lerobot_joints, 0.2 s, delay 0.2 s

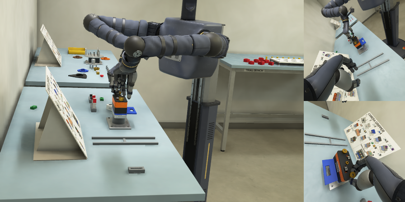R joints 97 34 -110 138 44 -75 95, 395 -53 996, -1 0 -100, 95 32 -1, 13, tips 15 33 124, 24 63 125, 6 60 125, -10 42 56, -22 42 51. L joints 101 42 -105 56 137 -93 -97, 582 290 1088, 0 0 -100, 34 94 0, 26, tips 14 -26 124, 24 -67 125, 6 -67 125, -10 -40 66, -22 -39 60. Torso joints 746. Base. Camera 1465 1550 1490, -60 -76 -27, -79 60 8
{"right_j1.pos": 97.3, "right_j2.pos": 34.2, "right_j3.pos": -109.9, "right_j4.pos": 137.7, "right_j5.pos": 44.4, "right_j6.pos": -74.9, "right_j7.pos": 95.3, "right_grip.pos": 14, "right_thumb_x.pos": 14.5, "right_thumb_y.pos": 33.0, "right_thumb_z.pos": 123.9, "right_index_x.pos": 23.6, "right_index_y.pos": 62.9, "right_index_z.pos": 125.0, "right_middle_x.pos": 5.8, "right_middle_y.pos": 60.2, "right_middle_z.pos": 124.7, "right_ring_x.pos": -9.6, "right_ring_y.pos": 42.1, "right_ring_z.pos": 56.2, "right_little_x.pos": -21.8, "right_little_y.pos": 41.7, "right_little_z.pos": 50.7, "left_j1.pos": 100.7, "left_j2.pos": 42.2, "left_j3.pos": -104.7, "left_j4.pos": 56.0, "left_j5.pos": 137.5, "left_j6.pos": -92.9, "left_j7.pos": -97.1, "left_grip.pos": 27, "left_thumb_x.pos": 14.4, "left_thumb_y.pos": -26.2, "left_thumb_z.pos": 124.0, "left_index_x.pos": 23.7, "left_index_y.pos": -67.4, "left_index_z.pos": 125.2, "left_middle_x.pos": 6.1, "left_middle_y.pos": -67.3, "left_middle_z.pos": 125.0, "left_ring_x.pos": -10.1, "left_ring_y.pos": -40.0, "left_ring_z.pos": 65.8, "left_little_x.pos": -21.6, "left_little_y.pos": -38.7, "left_little_z.pos": 59.8, "t1.pos": 745.7, "forward.pos": 0.0, "left.pos": 0.0, "turn_left.pos": 0.0}

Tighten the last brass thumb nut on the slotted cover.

{"right_j1.pos": 94.3, "right_j2.pos": 20.2, "right_j3.pos": -105.1, "right_j4.pos": 132.6, "right_j5.pos": 55.4, "right_j6.pos": -101.2, "right_j7.pos": 129.3, "right_grip.pos": 0, "right_thumb_x.pos": 19.2, "right_thumb_y.pos": 48.6, "right_thumb_z.pos": 118.8, "right_index_x.pos": 22.1, "right_index_y.pos": 53.9, "right_index_z.pos": 122.2, "right_middle_x.pos": 5.5, "right_middle_y.pos": 53.3, "right_middle_z.pos": 121.4, "right_ring_x.pos": -9.7, "right_ring_y.pos": 42.2, "right_ring_z.pos": 56.1, "right_little_x.pos": -21.2, "right_little_y.pos": 41.0, "right_little_z.pos": 51.3, "left_j1.pos": 100.8, "left_j2.pos": 42.2, "left_j3.pos": -104.7, "left_j4.pos": 56.0, "left_j5.pos": 137.5, "left_j6.pos": -93.1, "left_j7.pos": -97.1, "left_grip.pos": 27, "left_thumb_x.pos": 14.3, "left_thumb_y.pos": -26.0, "left_thumb_z.pos": 123.9, "left_index_x.pos": 23.7, "left_index_y.pos": -67.3, "left_index_z.pos": 125.2, "left_middle_x.pos": 6.0, "left_middle_y.pos": -66.8, "left_middle_z.pos": 125.2, "left_ring_x.pos": -10.2, "left_ring_y.pos": -39.9, "left_ring_z.pos": 65.8, "left_little_x.pos": -21.4, "left_little_y.pos": -38.7, "left_little_z.pos": 59.8, "t1.pos": 744.1, "forward.pos": 0.0, "left.pos": 0.0, "turn_left.pos": 0.0}
